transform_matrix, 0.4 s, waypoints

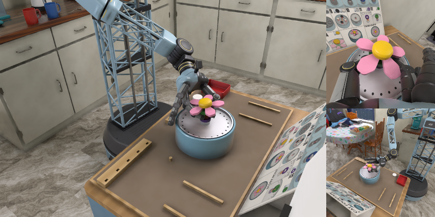R 754 -347 127, 79 -44 -42, -46 -89 5, 15, tips 0 -23 175, 30 115 165, 0 15 177, -30 115 165. Camera 1179 -950 666, -59 57 -58, 71 70 -4
matrix: 0.395 -0.462 0.794 0.754 -0.152 -0.885 -0.440 -0.347 0.906 0.053 -0.420 0.127; gripper: 0.015; thumb: 0.000 -0.023 0.175; index: 0.030 0.115 0.165; middle: 0.000 0.015 0.177; ring: -0.030 0.115 0.165

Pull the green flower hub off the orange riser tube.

matrix: 0.440 -0.459 0.772 0.755 -0.161 -0.886 -0.436 -0.348 0.883 0.068 -0.464 0.128; gripper: 0.013; thumb: 0.000 -0.022 0.175; index: 0.030 0.115 0.164; middle: 0.000 0.014 0.177; ring: -0.030 0.115 0.164
